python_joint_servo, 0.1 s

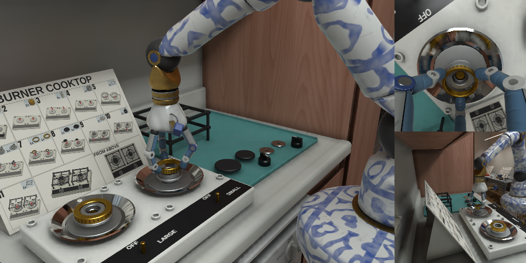R joints -35 31 -18 95 11 56 -17, 512 175 96, 0 0 -100, 86 50 0, 53, tips 0 -34 146, 30 17 146, -30 18 147. Torso joints 582. Base. Camera -45 715 472, 61 -71 -36, -76 -65 -2
arm.servo_j([-0.609, 0.538, -0.319, 1.663, 0.190, 0.969, -0.303])
arm.gripper.move(0.053)
arm.move_thumb(0.000, -0.034, 0.146)
arm.move_index(0.030, 0.017, 0.146)
arm.move_middle(-0.030, 0.018, 0.147)
torso.move(0.582)
base.move(0.000, 0.000, 0.000)

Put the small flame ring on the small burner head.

arm.servo_j([-0.608, 0.547, -0.315, 1.677, 0.194, 0.947, -0.304])
arm.gripper.move(0.038)
arm.move_thumb(0.000, -0.028, 0.145)
arm.move_index(0.022, 0.014, 0.144)
arm.move_middle(-0.022, 0.012, 0.144)
